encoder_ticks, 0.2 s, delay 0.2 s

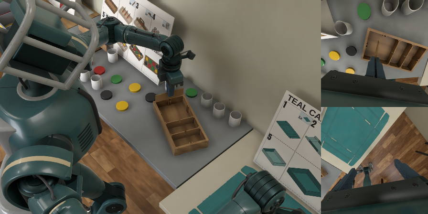R joints 95 54 -75 84 -89 109 -150, 500 -344 263, 0 0 -100, 0 -100 0, 110. L joints 46 61 -43 118 76 -106 65, 390 293 115, -1 0 -100, 30 -95 0, 2. Torso joints 357. Base. Camera 269 -727 1124, 6 68 -73, 100 -8 1
3127,2667,1192,3006,1035,3287,345,110,2574,2738,1558,3392,2908,847,2784,2,357,0,0,2048

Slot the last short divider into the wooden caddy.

3127,2668,1192,3005,1035,3287,345,110,2569,2690,1525,3354,2855,872,2741,0,357,0,0,2048
